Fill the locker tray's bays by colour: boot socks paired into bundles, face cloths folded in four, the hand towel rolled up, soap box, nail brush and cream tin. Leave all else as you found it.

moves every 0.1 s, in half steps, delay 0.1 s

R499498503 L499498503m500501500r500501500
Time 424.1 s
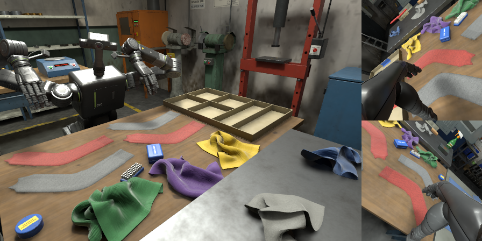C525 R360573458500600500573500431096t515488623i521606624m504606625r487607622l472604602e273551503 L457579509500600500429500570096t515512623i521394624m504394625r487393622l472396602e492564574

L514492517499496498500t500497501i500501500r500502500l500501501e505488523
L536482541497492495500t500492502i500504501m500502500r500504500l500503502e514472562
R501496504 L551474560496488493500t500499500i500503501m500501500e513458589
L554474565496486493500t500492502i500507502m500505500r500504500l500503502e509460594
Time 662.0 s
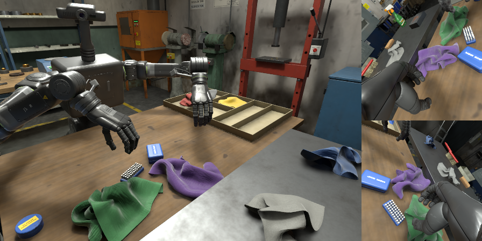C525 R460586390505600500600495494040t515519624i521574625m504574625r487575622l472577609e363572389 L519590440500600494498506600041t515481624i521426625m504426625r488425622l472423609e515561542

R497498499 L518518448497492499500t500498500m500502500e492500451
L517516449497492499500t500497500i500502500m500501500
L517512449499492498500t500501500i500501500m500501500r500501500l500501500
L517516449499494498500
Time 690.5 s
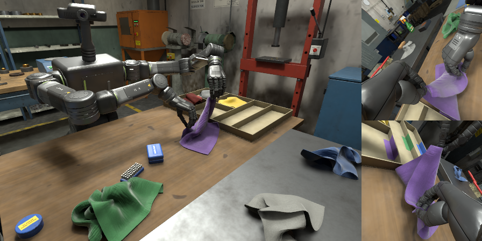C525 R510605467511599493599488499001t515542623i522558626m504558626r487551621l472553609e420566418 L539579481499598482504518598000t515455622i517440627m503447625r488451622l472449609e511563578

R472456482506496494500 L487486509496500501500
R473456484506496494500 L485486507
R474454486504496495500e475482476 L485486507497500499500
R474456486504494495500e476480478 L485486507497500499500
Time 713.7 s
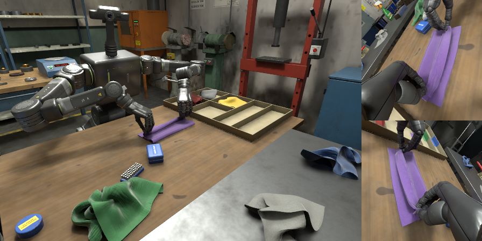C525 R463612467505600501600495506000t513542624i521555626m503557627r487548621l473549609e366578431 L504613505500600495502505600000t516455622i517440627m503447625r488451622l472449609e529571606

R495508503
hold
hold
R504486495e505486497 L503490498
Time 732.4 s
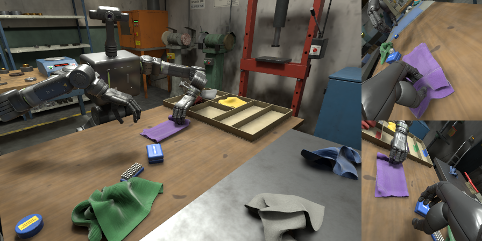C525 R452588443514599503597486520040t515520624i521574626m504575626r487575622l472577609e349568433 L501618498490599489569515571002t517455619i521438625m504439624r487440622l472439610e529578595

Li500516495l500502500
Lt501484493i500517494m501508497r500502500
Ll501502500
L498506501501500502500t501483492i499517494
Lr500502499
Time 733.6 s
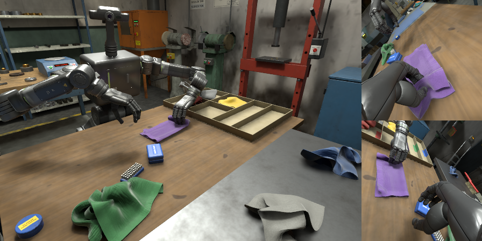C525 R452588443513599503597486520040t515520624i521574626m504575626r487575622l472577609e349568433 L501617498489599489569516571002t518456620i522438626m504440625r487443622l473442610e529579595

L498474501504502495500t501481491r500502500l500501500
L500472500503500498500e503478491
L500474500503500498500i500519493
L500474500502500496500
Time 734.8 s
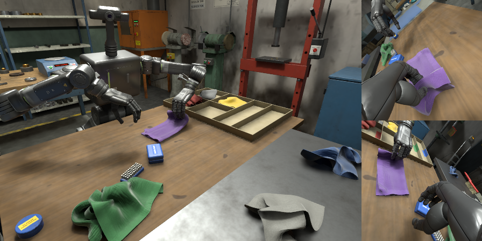C525 R452588443513599503597486520040t515520624i521574626m504575626r487575622l472577609e349568433 L501609497494600494570509571001t517455621i520438626m504441626r487447622l473445610e530572592

hold
Lt502479490
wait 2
L496474501498494501500i501521492l500501500
L493450500498490501500m501510495
L490436499498488501500
L491440497498488501500
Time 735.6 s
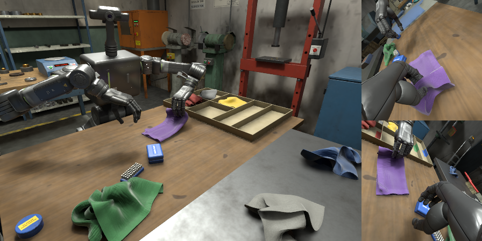C525 R452588443513599503597486520040t515520624i521574626m504575626r487575622l472577609e349568433 L500604497494600493567509573001t518455622i522438626m504441626r487448622l473446610e530571592

L491440497498488501500
L491440497498488501500
L491440497498488501500e501468494
L492442498498486501500t501479489e501466497
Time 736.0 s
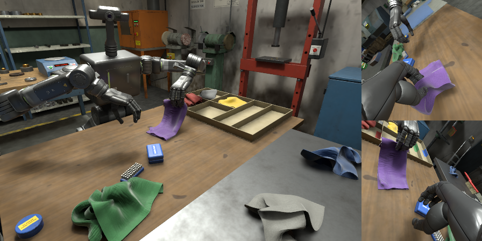C525 R452588443513599503597486520040t515520624i521574626m504575626r487575622l472577609e349568433 L498592496494599492560511579001t518455622i522438626m505441626r487448622l473446610e530566591

L495444503497482502500m500511495
L500446507495480503500
L503450512495478503500
L504450514494476502500
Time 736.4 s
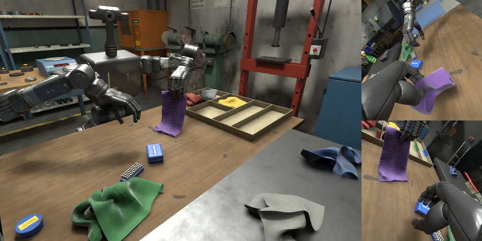C525 R452588443514599503597486520040t515520624i521574626m504575626r487575622l472577609e349568433 L497580496493599489550513586001t518455622i522438626m505441626r487448622l473446610e530560593

L505450516494476502500
L504452514494476502500
L504452514494476502500
L505450516494476502500
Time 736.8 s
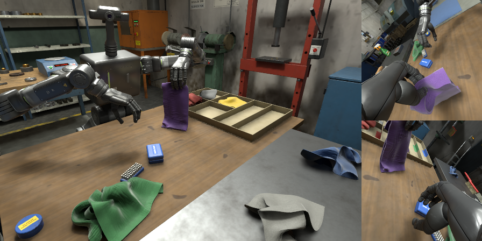C525 R452588443513599503597486520040t515520624i521574626m504575626r487575622l472577609e349568433 L499570498495599484534517592001t517455622i522438626m504440626r487448622l473446610e530555597

L505450516492476503500e495474525
L504454517492476503500
L506458517494476502500
L510462520494476502500
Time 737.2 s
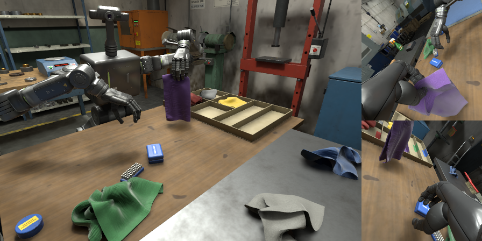C525 R452588443514599503597486520040t515520624i521574626m504575626r487575622l472577609e349568433 L500561501496597478518522596001t517455621i523439626m504440626r487448622l473446610e529550602

L516470525496476501500
L521480529497476499500
L525490534500474500500
L528494536500474500500
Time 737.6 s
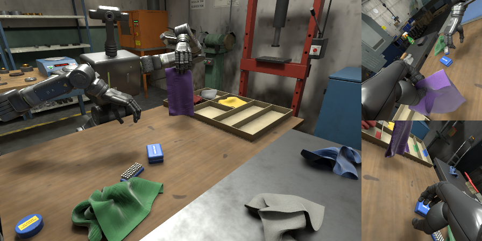C525 R452588443513599503597486520040t515520624i521574626m504575626r487575622l472577609e349568433 L503555505500597474501526597001t516455621i523439626m504440626r487448622l473446610e528548607

L530494538497474499500
L530494538497474499500
L530496538499474498500
L528498536499476498500
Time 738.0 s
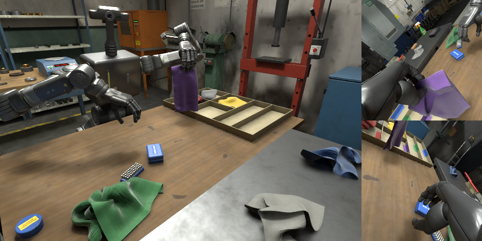C525 R452588443513599503597486520040t515520624i521574626m504575626r487575622l472577609e349568433 L510554513505596474482527595001t516455621i523439626m504440626r487448622l473446610e526548615

L528498536499476498500
L528496536500474500500
L528496536498474501500
L530498538497474499500
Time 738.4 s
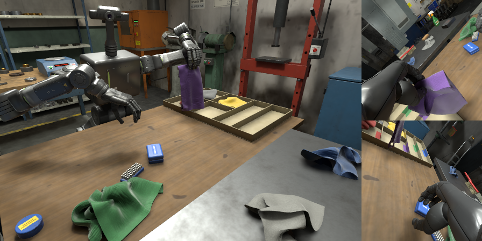C525 R452588443513599503597486520040t515520624i521574626m504575626r487575622l472577609e349568433 L516554521510596475465527590001t515455621i523439626m504440626r487448622l473446610e524549622

L533500540500476500500i497520492
L536500544503476501500e485502529
L538502544503476501500e482500528
L537504543503476501500t505478489
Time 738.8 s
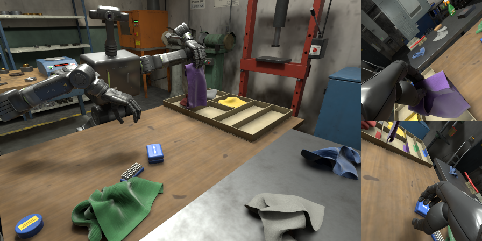C525 R452588443513599503597486520040t515520624i521574626m504575626r487575622l472577609e349568433 L523554528514596476452528583001t514455621i521439626m504440626r487448622l473446610e521551628

L537508543504476502500
L537504538504478502500
L522502526503486501500r501501499
L507500510500494500500
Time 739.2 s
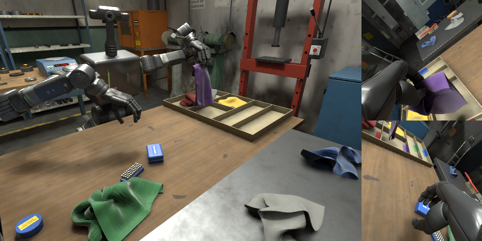C525 R452588443513599503597486520040t515520624i521574626m504575626r487575622l472577609e349568433 L532556538516597481436525573001t513455621i520440626m504440626r487447622l473446610e518552633

hold
Lr500501500
hold
hold
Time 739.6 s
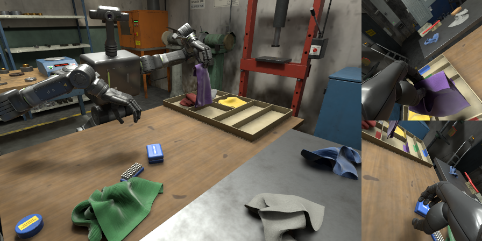C525 R452588443513599503597486520040t515520624i521574626m504575626r487575622l472577609e349568433 L533556539516597482434525571001t513455621i520440626m504440626r488448622l473446610e518552634

L497496502
hold
hold
hold
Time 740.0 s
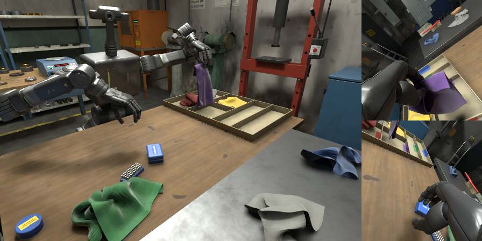C525 R452588443513599503597486520040t515520624i521574626m504575626r487575622l472577609e349568433 L533556539516597482434525571001t513455622i520440626m504440626r487448622l473446610e518552634

hold
hold
hold
hold
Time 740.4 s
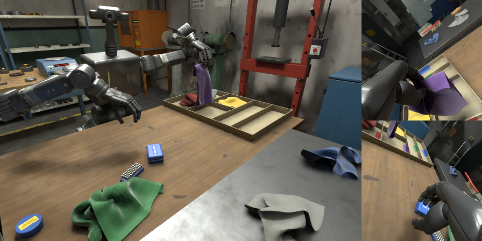C525 R452588443513599503597486520040t515520624i521574626m504575626r487575622l472577609e349568433 L533556539516597482434525571001t513455622i520440626m504440626r487448622l473446610e518552634

hold
hold
hold
hold
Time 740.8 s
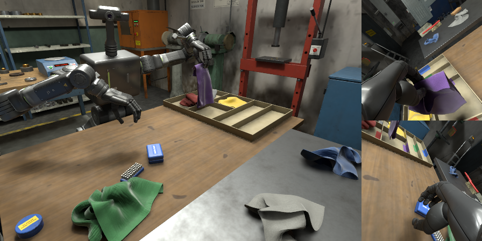C525 R452588443513599503597486520040t515520624i521574626m504575626r487575622l472577609e349568433 L533556539516597482434525571001t513455622i520440626m504440626r487448622l473446610e518552634

hold
hold
L492508503
L489520505503500501500
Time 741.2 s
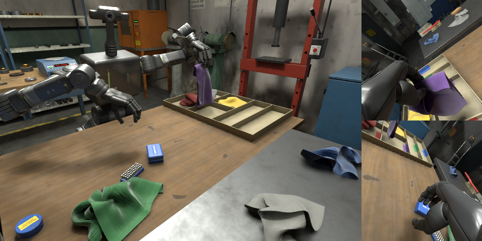C525 R452588443513599503597486520040t515520624i521574626m504575626r487575622l472577609e349568433 L533556539516597482434525571001t513455622i520440626m504440626r487448622l473446610e518552634

L487526509
L488526508504500502500
L489524505
L493524500502500503500
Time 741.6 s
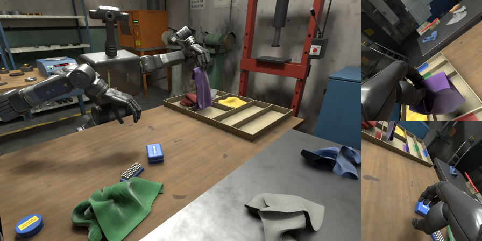C525 R452588443513599503597486520040t515520624i521574626m504575626r487575622l472577609e349568433 L531561540516597484434523572001t513456622i520440626m504440626r487448622l473446610e517554636

L501522497502500503500
L507520493504500502500
L513518487504500502500
L515518483504500502500
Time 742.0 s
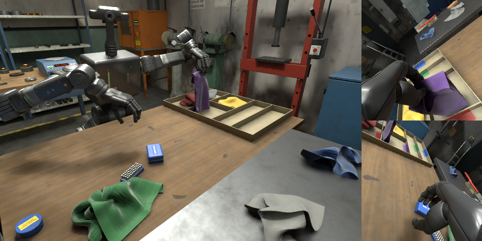C525 R452588443513599503597486520040t515520624i521574626m504575626r487575622l472577609e349568433 L531566540514598486434520572001t513456622i520440626m504440626r488448622l473446610e517555636

L515518483504500502500
L513518484502500503500
L513520484502498503500
L515520483504498502500
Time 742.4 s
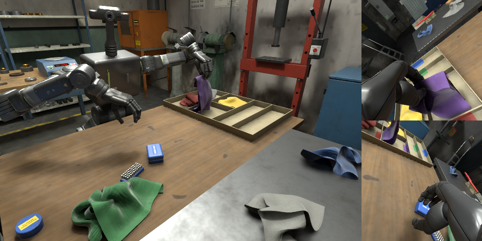C525 R452588443513599503597486520040t515520624i521574626m504575626r487575622l472577609e349568433 L535571536511599488434516573001t513456622i520440626m504440626r488448622l473446610e519555632

L515522483504500502500
L515522483
L515522483501500502500
L515524483504500502500
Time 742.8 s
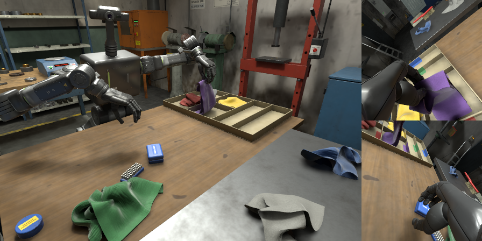C525 R452588443513599503597486520040t515520624i521574626m504575626r487575622l472577609e349568433 L538576532509599491433513573001t513456622i520440626m504440626r488448622l473446610e521556629

L514524481504500502500
L514522481502500503500
L514522481502500503500e507494481
L517522482504500502500e509498480
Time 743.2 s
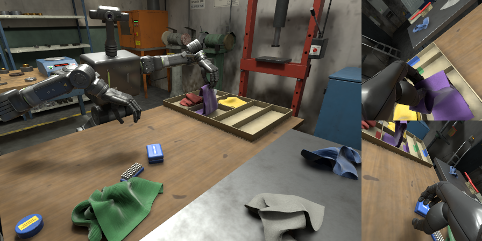C525 R452588443513599503597486520040t515520624i521574626m504575626r487575622l472577609e349568433 L541580529507599493433510573001t513456622i520440626m504440626r488448622l473446610e523557625

L517520482504498502500e509500477
L517524482
L517522482502500503500
L513526484
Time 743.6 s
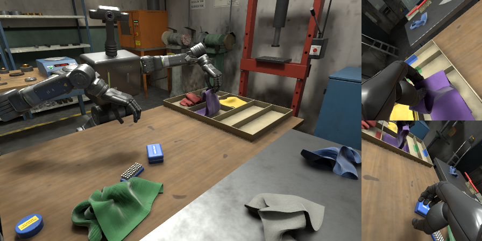C525 R452588443513599503597486520040t515520624i521574626m504575626r487575622l472577609e349568433 L545586525505600496432506573001t513456622i520440626m504440626r488448622l473446610e525556621

L515524483504500502500
L517522482504500502500
L517522482504500502500
L516522485502500503500
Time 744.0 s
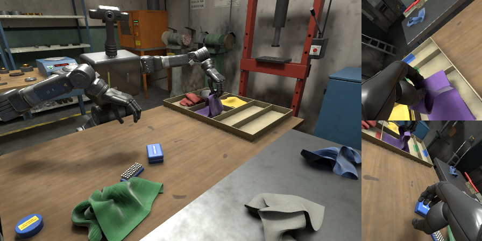C525 R452588443513599503597486520040t515520624i521574626m504575626r487575622l472577609e349568433 L548591521503600498432503574001t513456622i520440626m504440626r488448622l473446610e526558617

L510514489501500502500
hold
hold
hold
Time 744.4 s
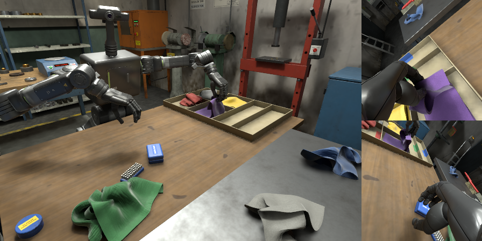C525 R452588443513599503597486520040t515520624i521574626m504575626r487575622l472577609e349568433 L551595518501600500432501574001t513456622i520440626m504440626r488448622l473446610e527559614

hold
hold
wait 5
L505504497504500502500
L510512493506500506500
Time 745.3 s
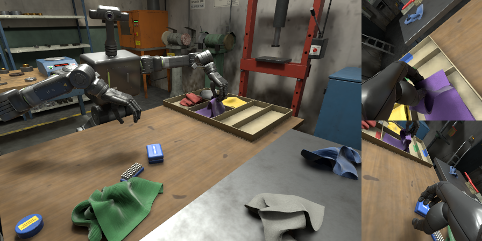C525 R452588443513599503597486520040t515520624i521574626m504575626r487575622l472577609e349568433 L551595518501600500432501574001t513456622i520440626m504440626r488448622l473446610e527559614

L509516492507500507500
L505514497507500507500
L498508504510500508500
L490506511511500510500
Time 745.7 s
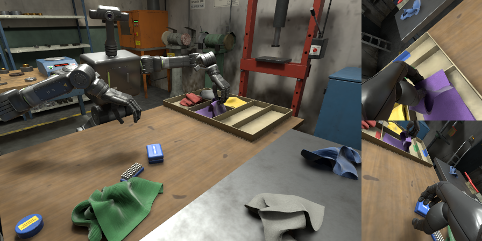C525 R452588443513599503597486520040t515520624i521574626m504575626r487575622l472577609e349568433 L553598517497600504433495574001t513456622i520440626m504440626r488448622l473446610e528559610

L484504515512500511500
L481504519512502511500i500520492
L483504521511502510500
L483504521511502510500
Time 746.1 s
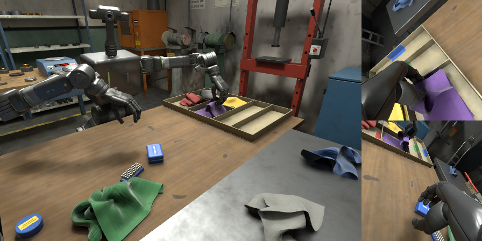C525 R452588443513599503597486520040t515520624i521574626m504575626r487575622l472577609e349568433 L550600520488598513434483573001t513457622i521441626m504440626r488448622l473446610e529559609

L483506521512500511500l500501500
L483510518512500511500i496518493
L484514515512500511500t504476488
L484514515512500511500m500511495
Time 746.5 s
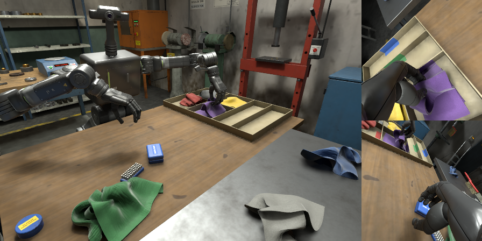C525 R452588443513599503597486520040t515520624i521574626m504575626r487575622l472577609e349568433 L546602524481596521436472572001t514457622i523442626m505441626r488448622l473447610e529559609

L487514516512500511500t505475488i498519492m500511495r500501500e502496492
L488516515511500510500
L489516512505500504500
L489516509499500498500m501511495r500502499
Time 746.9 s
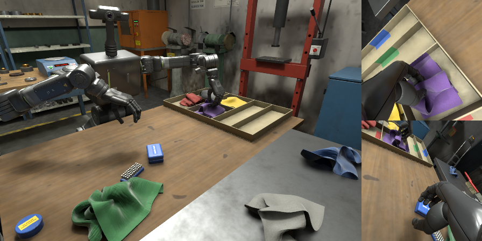C525 R452588443513599503597486520040t515520624i521574626m504575626r487575622l472577609e349568433 L543605528474592529439461569001t514457623i523442626m504441626r487448622l473447610e529559608

L494516509495500496500
L494516506494500494500
L494516506494500494500
L493514504494500494500
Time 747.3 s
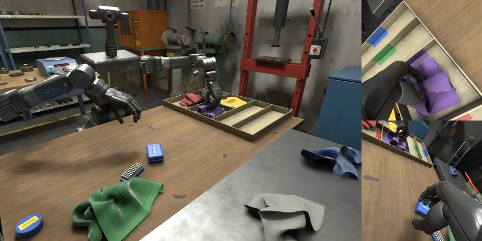C525 R452588443513599503597486520040t515520624i521574626m504575626r487575622l472577609e349568433 L542609529475593527438463569001t514457623i523442626m505441626r487449622l473447610e528560611

L495508503
hold
hold
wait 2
L499500503
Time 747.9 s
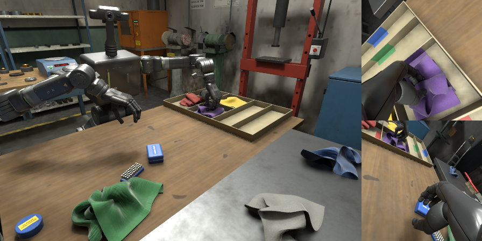C525 R452588443513599503597486520040t515520624i521574626m504575626r487575622l472577609e349568433 L541611529478594524437467570001t514457623i523442626m505441626r487449622l473447610e528561613

L501500502
hold
hold
hold
L497502502493500493500
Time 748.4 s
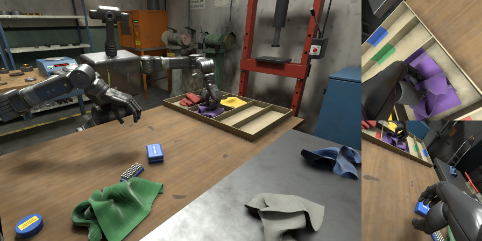C525 R452588443513599503597486520040t515520624i521574626m504575626r487575622l472577609e349568433 L541612529478594524437467570001t514457623i523442626m505441626r487449622l473447610e528561613

L496504505487500487500
L496506505484502487500
L496506505484502487500
L498508504484500487500
